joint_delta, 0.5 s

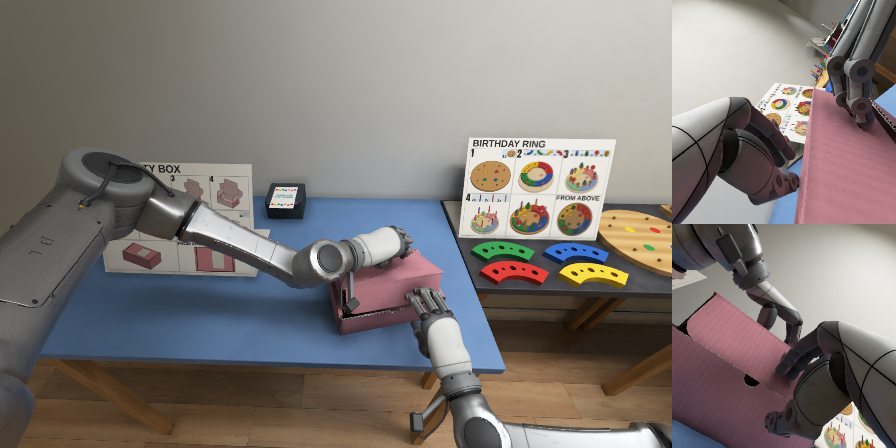R joints 20 57 -83 121 -75 -75 114, 469 -166 885, 84 14 -53, 52 9 85, 47, tips 13 19 134, 25 81 136, 7 83 136, -11 84 132. L joints 82 34 -110 104 -32 -37 105, 588 -137 930, 52 -34 -78, -23 83 -51, 15, tips 16 -35 134, 25 -66 135, 7 -66 135, -11 -67 131. Torso joints 722. Base. Head 0 41. Camera 138 -1 1428, 75 0 -66, 0 -100 0

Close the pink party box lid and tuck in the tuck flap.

R504500502498508502500503t500500500i500507500m500500500r500500500 L500500500501501501501503t499503501i500500500m500500500r500500500 T499 B500500500
